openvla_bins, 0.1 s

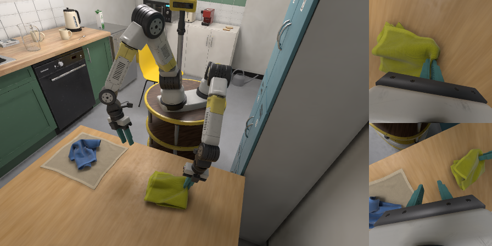R -293 95 995, 17 84 51, 84 14 -52, 43. L 12 311 962, -33 72 60, 94 30 16, 7. Camera 873, 8 -78 -62

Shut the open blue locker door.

133 131 128 125 130 125 93 128 127 128 128 128 128 71
